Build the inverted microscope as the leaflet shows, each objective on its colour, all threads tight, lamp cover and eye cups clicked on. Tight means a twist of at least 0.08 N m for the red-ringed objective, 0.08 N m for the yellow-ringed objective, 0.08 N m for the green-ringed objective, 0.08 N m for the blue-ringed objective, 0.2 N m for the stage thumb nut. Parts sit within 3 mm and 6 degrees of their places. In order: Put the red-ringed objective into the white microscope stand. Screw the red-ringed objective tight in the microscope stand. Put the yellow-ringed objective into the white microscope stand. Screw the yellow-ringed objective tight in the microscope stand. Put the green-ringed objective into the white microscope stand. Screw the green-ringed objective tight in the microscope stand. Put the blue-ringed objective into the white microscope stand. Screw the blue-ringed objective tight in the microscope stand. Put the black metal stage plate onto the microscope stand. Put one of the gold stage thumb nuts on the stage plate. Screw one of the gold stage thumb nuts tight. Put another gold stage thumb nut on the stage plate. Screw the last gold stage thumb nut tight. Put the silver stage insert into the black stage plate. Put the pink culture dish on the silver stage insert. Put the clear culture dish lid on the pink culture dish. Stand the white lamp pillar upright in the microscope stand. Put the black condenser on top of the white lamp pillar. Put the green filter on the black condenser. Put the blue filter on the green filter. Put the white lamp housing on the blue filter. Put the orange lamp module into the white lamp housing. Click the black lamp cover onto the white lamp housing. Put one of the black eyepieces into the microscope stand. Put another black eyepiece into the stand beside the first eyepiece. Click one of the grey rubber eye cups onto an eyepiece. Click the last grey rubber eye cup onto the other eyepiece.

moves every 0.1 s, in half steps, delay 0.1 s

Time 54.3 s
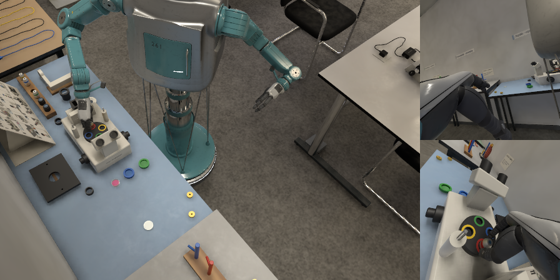C557 R391839481501600501502501400013t515526625i515565626m507545569e366774572 L577829513432567471521556580096t515512623i521394624m504394625e564778574

Rt488502500i511498500
Rt486506500i513494500
Rt490508499i509493499
Rt498508499i503492499
Rt504509499i497491498
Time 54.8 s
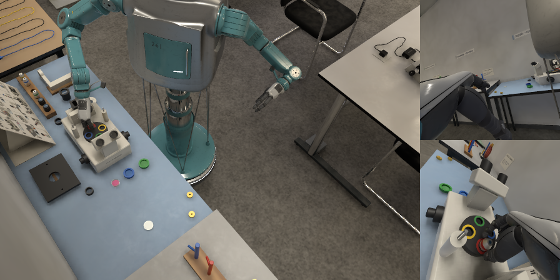C557 R391839481501600501502501400007t500530624i530560626m507545569e366774572 L577829513432567471521556580096t515512623i521394624m504394625e564778574

Rt507509499i495491498
Rt507505500i495494499
hold
Rt507504500i495495498
R500502500t509504499i495495497
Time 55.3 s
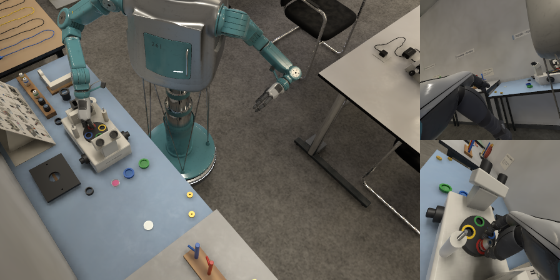C557 R391838481501600501502501400003t503533624i527558626m507545569e366774572 L577829513432567471521556580096t515512623i521394624m504394625e564778574

Rt509504498i494495497
Rt510505498i494495497
Rt510506498i494494498
Rt510507498i495493498
hold
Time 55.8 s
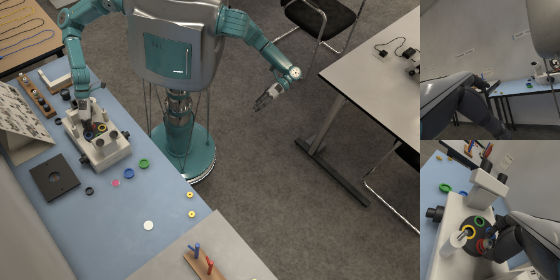C557 R391839481501600501502501400009t510529624i519562626m507545569e366774572 L577829513432567471521556580096t515512623i521394624m504394625e564778574

Rt504499500i498500500
Rt502496500i499503500
Ri500504500
Rt497498500i504502500
Rt490501500i509499500
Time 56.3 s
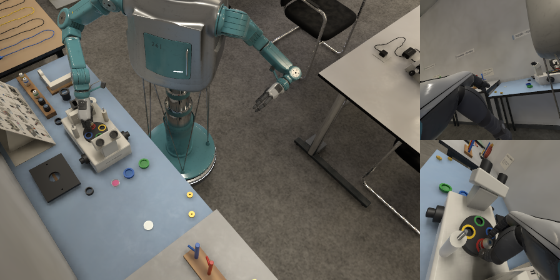C557 R391839481501600501502501400014t515525624i516565626m507545569e366774572 L577829513432567471521556580096t515512623i521394624m504394625e564778574

Rt486505500i513495500
Rt487507500i512493500
Rt494508500i506493499
Rt502509499i499492498
Rt506509499i494491498
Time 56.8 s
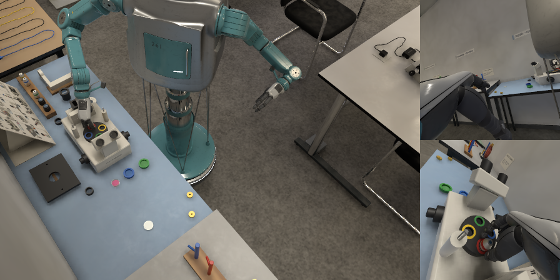C557 R391839481501600501502501400005t500532625i531559626m507545569e367774572 L577829513432567471521556580096t515512623i521394624m504394625e564778574

Rt508506500
hold
Rt507503500i496495498
Rt507503499i495496498
Rt508503498i494496497
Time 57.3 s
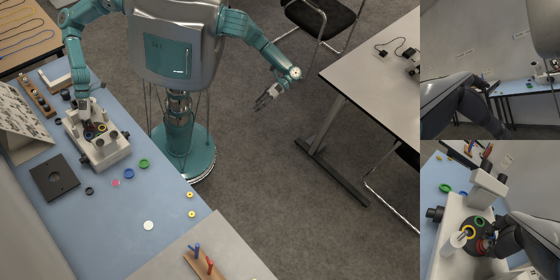C557 R391839481501600501502501400002t504533625i526557626m507545569e367774572 L577829513432567471521556580096t515512623i521394624m504394625e564778574

Rt509504498i494495497
Rt509505498i494494497
Rt509506498i495493498
Rt508508498i496493498
Rt504500500i497500500
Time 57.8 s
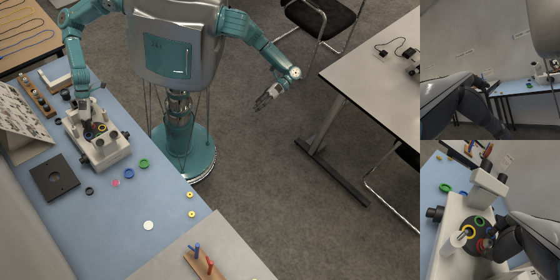C557 R391839481501600501502501400010t512529624i518562626m507545569e367774572 L577829513432567471521556580096t515512623i521394624m504394625e564778574

Rt502498500i498502500
Rt501496500i499504500
Rt498497499i502503499
Rt493499500i508501500
Rt488503500i513497500
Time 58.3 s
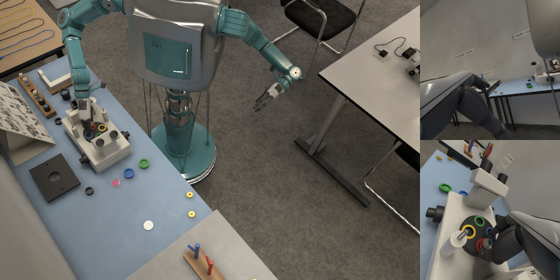C557 R391839481501600501502501400015t514525624i516566626m507545569e367774572 L577829513432567471521556580096t515512623i521394624m504394625e564778574

Rt486507500i513494500
Rt491508500i508493500
Rt499508500i501492499
Rt505509499i496491498
Rt507509499i494491498
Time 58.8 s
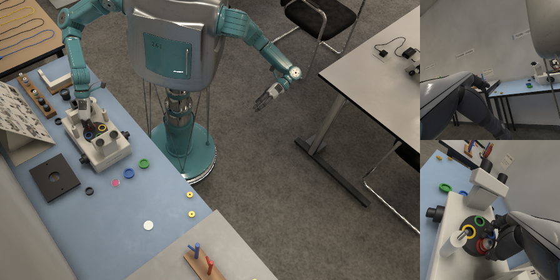C557 R391839481501600501502501400003t501533624i530558626m507545569e367774572 L577829513432567471521556580096t515512623i521394624m504394625e564778574

Rt507505499i495494498
Rt507504500
Rt508504500i496495498
Rt509504499i495495498
Rt510504499i494495498
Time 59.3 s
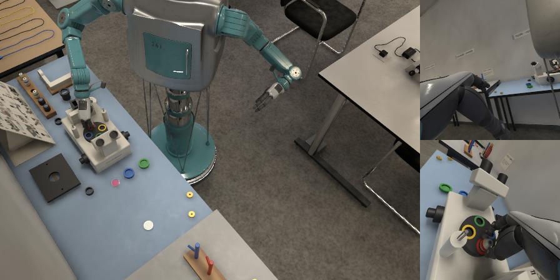C557 R391839481501600501502501400004t503533625i526558626m507545569e367774572 L577829513432567471521556580096t515512623i521394624m504394625e564778574

Rt511505498i494495497
Rt510506498i494494497
Rt509507498i495493497
Rt507508498
Rt503499500i498501500
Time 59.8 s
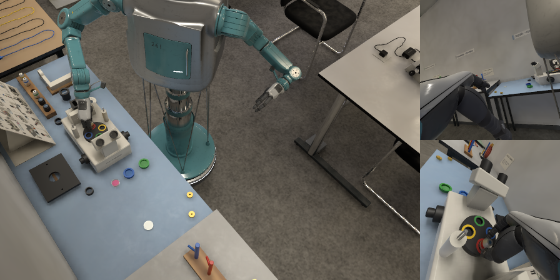C557 R391839481501600501502501400010t513529625i516562626m507545569e367774572 L577829513432567471521556580096t515512623i521394624m504394625e564778574

Rt502496500i500504500
Rt500496500
Rt495498500i505502500
Rt489502500i510498500
Rt486506500i514495500
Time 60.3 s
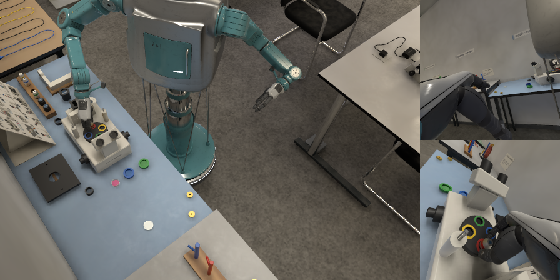C557 R391839481501600501502501400015t513525625i518566626m507545569e367774572 L577829513432567471521556580096t515512623i521394624m504394625e564778574

Rt489508500i511493500
Rt495508499i504493499
Rt503508499i498491498
Rt507509499i495491498
Rt508505500i495494499
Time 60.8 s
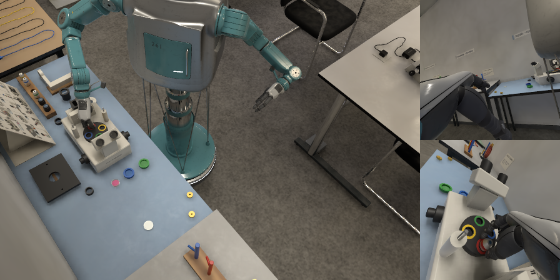C557 R391839481501600501502501400001t501534624i529557625m507545569e367774572 L577829513432567471521556580096t515512623i521394624m504394625e564778574

hold
Rt507504499i495495498
Rt508504499i495495498
Rt509504498i494495497
Rt510505498i494495497
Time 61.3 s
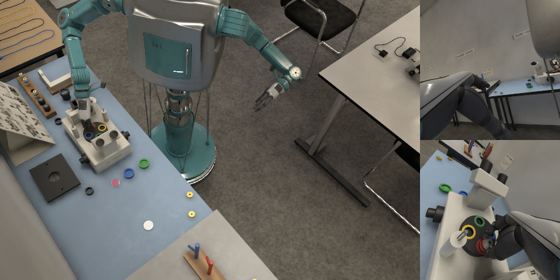C557 R391839481501600501502501400005t505532624i525559626m507545569e366774572 L577829513432567471521556580096t515512623i521394624m504394625e564778574

Rt510506498i494494497
Rt510507498i495493498
hold
Rt504500500i497500500
Rt502497500i499503500
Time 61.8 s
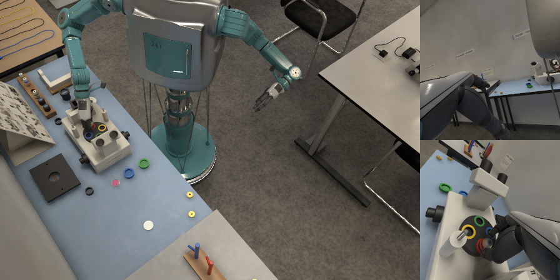C557 R390839481501600501502501400010t514528624i516562626m507545569e366774572 L577829513432567471521556580096t515512623i521394624m504394625e564778574

Rt502496500i500504500
Rt498497500i503503500
Rt492500500i509500500
Rt486504500i512496500
Rt486507500i512493500
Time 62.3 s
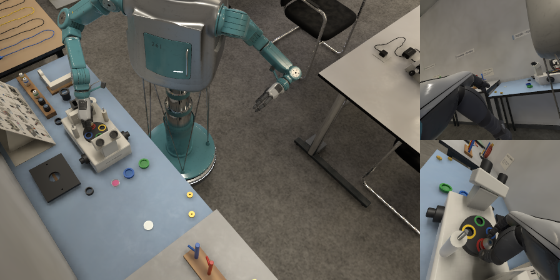C557 R391839481501600501502501400016t512525625i519566626m507545569e367774572 L577829513432567471521556580096t515512623i521394624m504394625e564778574

Rt493508499i507493499
Rt500509499i500492498
Rt506509499i495491498
Rt507508499i495491498
Rt507505500i496494499
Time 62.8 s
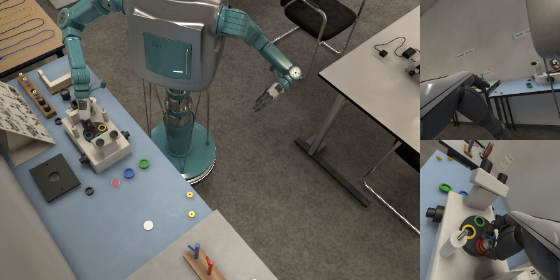C557 R391839481501600501502501400001t502535624i528557625m507545569e367774572 L577829513432567471521556580096t515512623i521394624m504394625e564778574

Rt507503500i496495498
Rt507503500i495496498
Rt508503499i494496498
Rt509504498i494495497
Rt510505498i494494497
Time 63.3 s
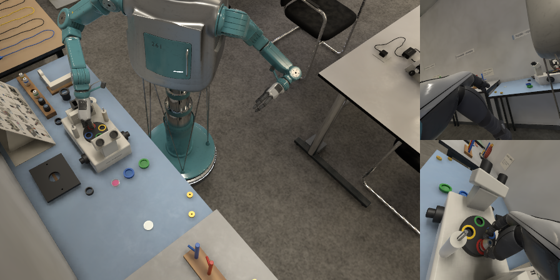C557 R391839481501600501502501400005t506532625i523560626m507545569e367774572 L577829513432567471521556580096t515512623i521394624m504394625e564778574

Rt510506498i495493497
Rt509507498i496493498
hold
Rt502498500i498502500
Rt501496500i499504500
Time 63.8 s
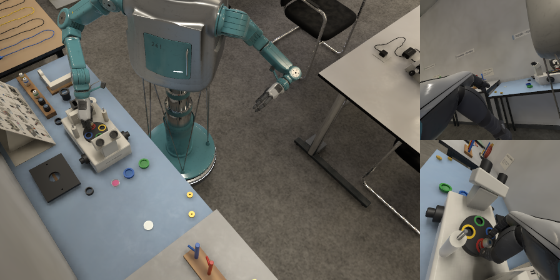C557 R390839481501600501502501400010t515528624i516563626m507545569e366774572 L577829513432567471521556580096t515512623i521394624m504394625e564778574

Rt499496500i501504500
Rt494498500i506501500
Rt488502500i511498500
Rt486506500i513494500
Rt490508500i510493500
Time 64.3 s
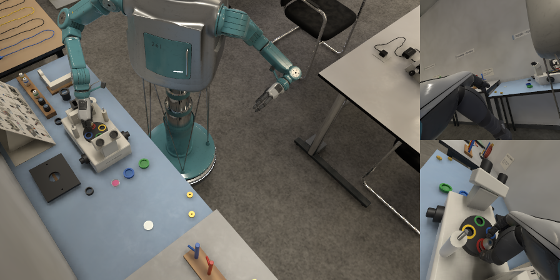C557 R391839481501600501502501400014t507526625i523565626m507545569e367774572 L577829513432567471521556580096t515512623i521394624m504394625e564778574

Rt497508499i503492499
Rt504509499i497491498
Rt507509499i494491498
Rt507505500i495494498
Rt507504500
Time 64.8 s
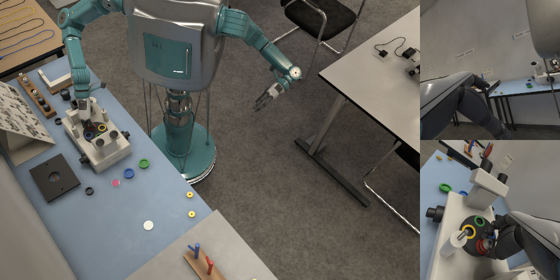C557 R391839481501600501502501400001t502534624i528557626m507545569e367774572 L577829513432567471521556580096t515512623i521394624m504394625e564778574

Rt508504500i496495498
Rt509504499i495495498
Rt510504499i494495498
Rt511505498i494495497
Rt510506498i494494497
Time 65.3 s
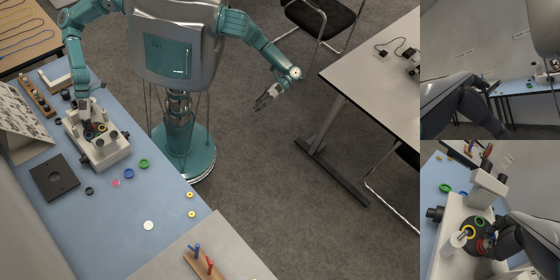C557 R391839481501600501502501400007t506530625i523560626m507545569e367774572 L577829513432567471521556580096t515512623i521394624m504394625e564778574

Rt509507498i495493497
Rt508508498i497492498
Rt503499500i498500500
Rt502496500i500503500
Ri500504500
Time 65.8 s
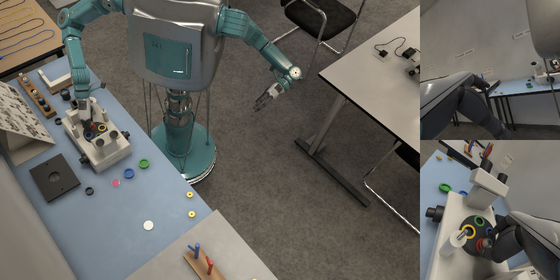C557 R391839481501600501502501400011t515528625i515563626m507545569e366774572 L577829513432567471521556580096t515512623i521394624m504394625e564778574

Rt496497499i504502499
Rt490501500i509499500
Rt486505500i513495500
Rt487507500i512494500
Rt494508499i505493499
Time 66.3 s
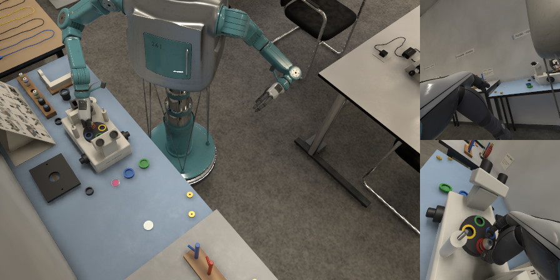C557 R391839481501600501502501400012t504527625i527563626m507545569e367774572 L577829513432567471521556580096t515512623i521394624m504394625e564778574

Rt502509500i499492499
Rt507509499i495491498
Rt508506500i495493499
hold
Rt508504499i496495498
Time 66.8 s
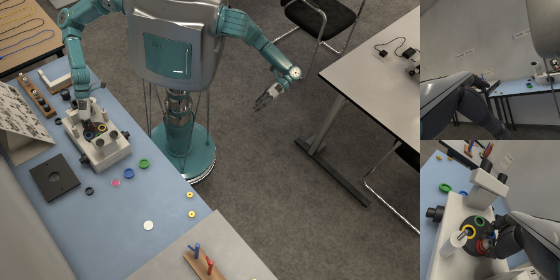C557 R391839481501600501502501400002t503534624i528557626m507545569e366774572 L577829513432567471521556580096t515512623i521394624m504394625e564778574

Rt508504499i495495498
Rt509504498i494495497
Rt510505498i494495497
Rt510506498i494494497
Rt510507498i495493497
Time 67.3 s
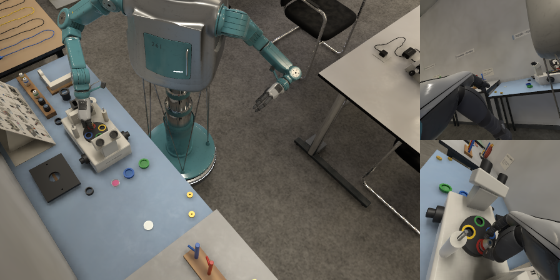C557 R391839481501600501502501400008t508530624i521561626m507545569e367774572 L577829513432567471521556580096t515512623i521394624m504394625e564778574

Ri496493498
Rt504500500i497500500
Rt503498500i499502500
Rt502496500i500504500
Rt499497500i502503500
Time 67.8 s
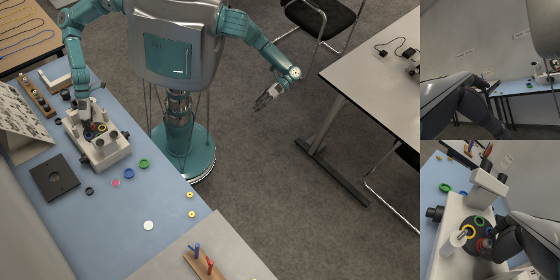C557 R391839481501600501502501400012t515527624i516564626m507545569e367774572 L577829513432567471521556580096t515512623i521394624m504394625e564778574

Rt492499500i507501500
Rt487503500i512497500
Rt486507500i513493500
Rt491508499i508492499
Rt499508500i501492499
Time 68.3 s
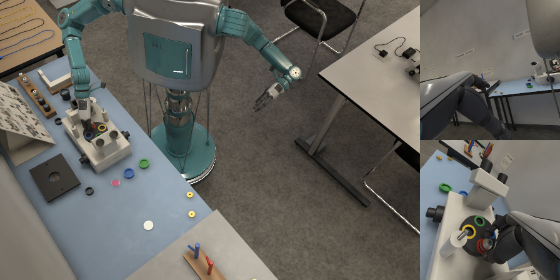C557 R391839481501600501502501400010t502528625i529562626m507545569e367774572 L577829513432567471521556580096t515512623i521394624m504394625e564778574

Rt505509499i496491498
Rt507509499i494491498
Rt507505500i496494499
Rt507503500i496495498
Rt508503500i496495498
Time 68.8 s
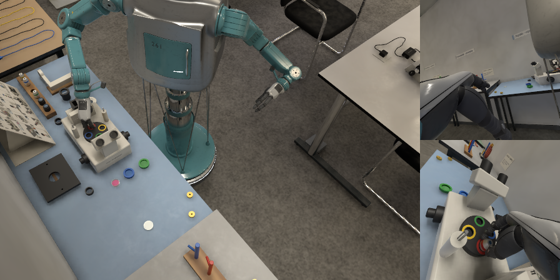C557 R391839481501600501502501400001t503535624i527557626m507545569e367774572 L577829513432567471521556580096t515512623i521394624m504394625e564778574

Rt508503499i495496498
Rt509503498i494495497
Rt510504498i494495497
Rt510505498i494494497
Rt509507498i495493498
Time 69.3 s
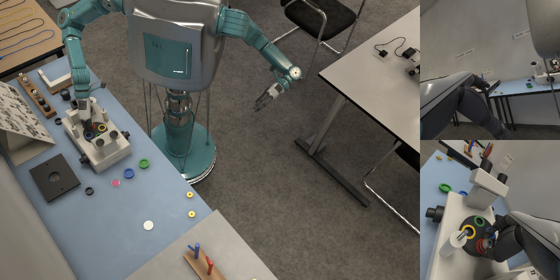C557 R391839481501600501502501400008t510530624i521561626m507545569e366774572 L577829513432567471521556580096t515512623i521394624m504394625e564778574

hold
Rt503499500i498501500
Rt501496500i499504500
Rt500496500i501504500
Rt495498500i505502500
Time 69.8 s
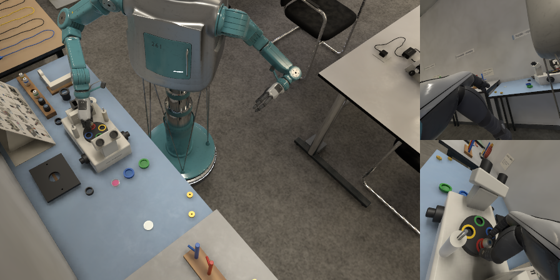C557 R391839481501600501502501400013t515526624i515565626m507545569e367774572 L577829513432567471521556580096t515512623i521394624m504394625e564778574

Rt489501500i510498500
Rt486505500i513494500
Rt489508500i510493500
Rt496508500i504493499
Rt503509499i498492498
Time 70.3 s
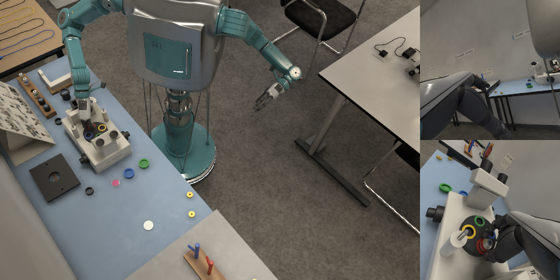C557 R391839481501600501502501400007t500530625i530560626m507545569e367774572 L577829513432567471521556580096t515512623i521394624m504394625e564778574

Rt507509499i495491498
Rt507505500
Rt507504500i496494499
Rt508504499i496495498
Ri495496498
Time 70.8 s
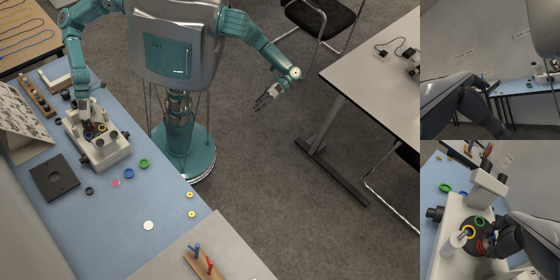C557 R391839481501600501502501400002t503533625i527557626m507545569e366774572 L577829513432567471521556580096t515512623i521394624m504394625e564778574

Rt509504498i494496497
Rt510505498i494495497
Rt511506498i494494497
Rt510507498i495493498
Ri496492498
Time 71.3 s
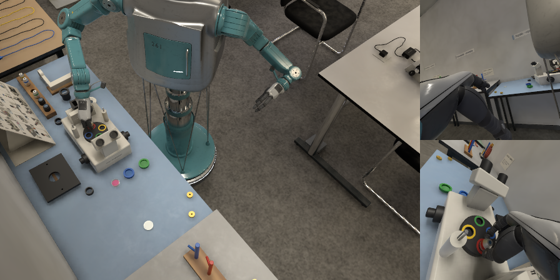C557 R391839481501600501502501400009t510529624i520562626m507545569e367774572 L577829513432567471521556580096t515512623i521394624m504394625e564778574

Rt505500500i497500500
Rt503497500i498503500
Rt502496500i499504500
Rt498497500i503503500
Rt492500500i509500500
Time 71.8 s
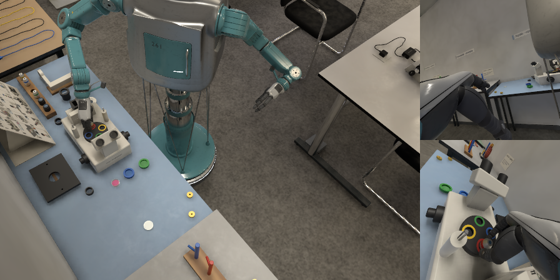C557 R391839481501600501502501400014t515526624i515565626m507545569e366774572 L577829513432567471521556580096t515512623i521394624m504394625e564778574

Rt487504500i513496500
Rt487507500i513493500
R500502500t493508500i507493499
Rt500508499i500492498
R500500500t506509499i495491498
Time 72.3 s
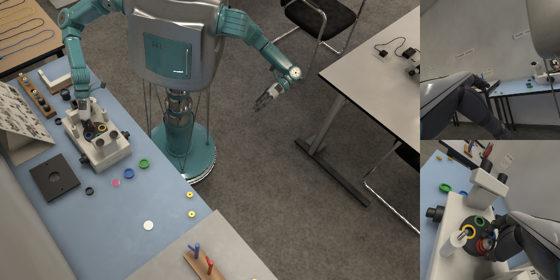C557 R391839481501600501502501400005t500531625i531559626m507545569e367774572 L577829513432567471521556580096t515512623i521394624m504394625e564778574

Rt507508499i494491498
Rt507505500i495494499
Rt507504500i495495498
Rt508504500i495496498
Rt510504499i495496497
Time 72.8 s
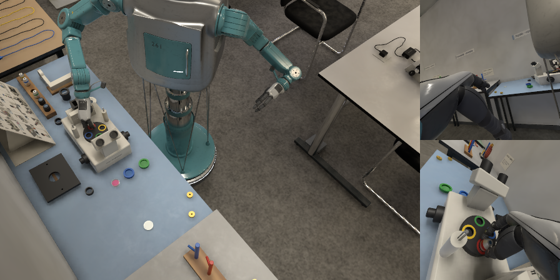C557 R391839481501600501502501400002t502534624i526557626m507545569e367774572 L577829513432567471521556580096t515512623i521394624m504394625e564778574

Rt511504499i494496498
Rt512504498i494495497
R498500499500500500500t512505499i494494498
Rt512506499i496493498
hold
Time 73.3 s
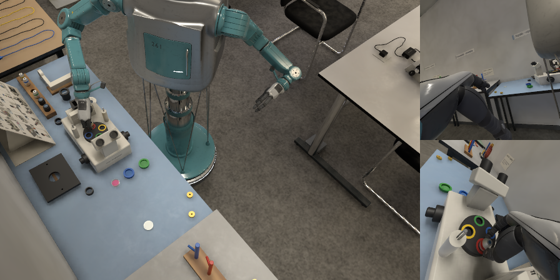C557 R390839481501600501503501400008t508530624i518562626m507545569e366774572 L577829513432567471521556580096t515512623i521394624m504394625e564778574

Rt507503499i499495498
Rt506497500i499501500
Rt506494500i499505500
hold
hold
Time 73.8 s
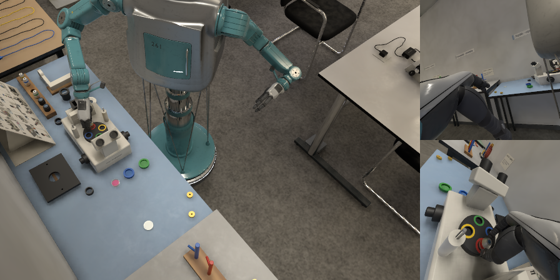C557 R390839481501600501503501400012t514527624i515564626m507545569e366774572 L577829513432567471521556580096t515512623i521394624m504394625e564778574

hold
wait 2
Rt500501500i500501499m500499503
Ri500502499m499499504
Ri500502500m499499504
Rt500504500i500497500
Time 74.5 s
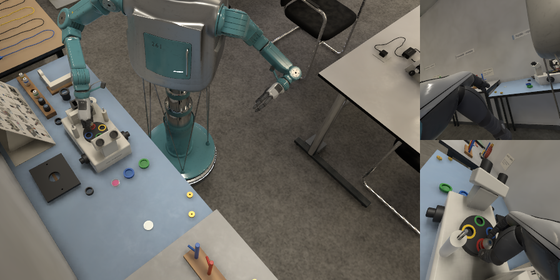C557 R391839481501600501503501400015t516525624i515568625m506544573e366774572 L577829513432567471521556580096t515512623i521394624m504394625e564778574

R499500502499500502500
Rt500504500i500495500
Rt499498500i500496500
Rt499503499i500497499
Rt501512497i502488496m500500498
Rt502521494i503481493m500500497
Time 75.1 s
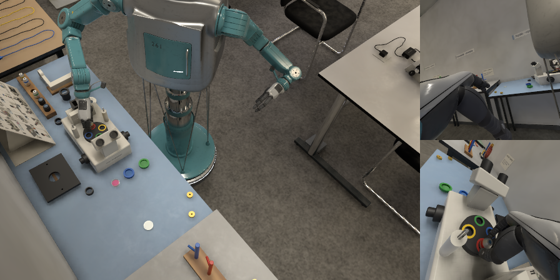C557 R390839481500600500503500400009t516529624i516563625m506544572e367774573 L577829513432567471521556580096t515512623i521394624m504394625e564778574

Rt502522493i503479492
Rt502522493i503479492m500500497
R500498500m500500497
R500498500500510500500i504479492m500500497
R500500500500520500500m500500497
R500500500499524502500
R500500500499524502500m500500497
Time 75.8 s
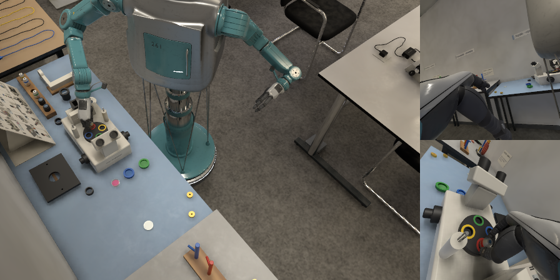C557 R390839481500600500493500400008t515530624i517563625m506544568e370778574 L577829513432567471521556580096t515512623i521394624m504394625e564778574

R500500500500526500500
R500500500500524500500m500500497
R500500500500514500500
R498500499500506500500t507522493m500501498
hold
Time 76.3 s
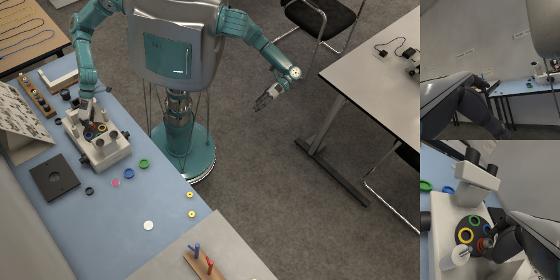C557 R391839481500600500476500403008t512530624i517562625m506544564e376782575 L577829513432567471521556580096t515512623i521394624m504394625e564778574

hold
R500500500500508500500
R500500500500516500500t508522492
R498500499500520500500
R498500499500518500500
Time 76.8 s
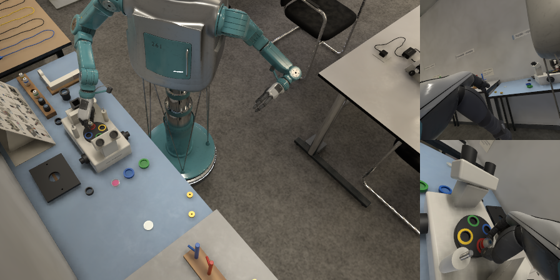C557 R391839481501600500470500405008t512530624i517562625m506545563e378784575 L577829513432567471521556580096t515512623i521394624m504394625e564778574

R498500499499512502500t510522492
hold
hold
R500500500500514500500
R500500500500524500500
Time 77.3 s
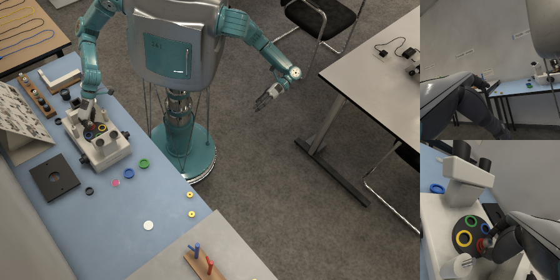C557 R390839481500600500461500408008t513530624i518562625m506545563e382787575 L577829513432567471521556580096t515512623i521394624m504394625e564778574

R500500500500518500500
Rt511523492i501480492
hold
hold
Rt507512497i502490497
